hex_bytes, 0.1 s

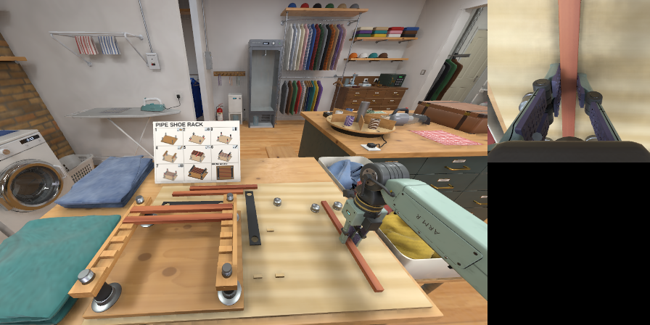R 336 480 318, 0 100 0, -100 0 -5, 19. Base. Camera 510, 0 52 85, 100 0 0

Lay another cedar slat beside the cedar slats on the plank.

80180B7E4800800800FFF800800800
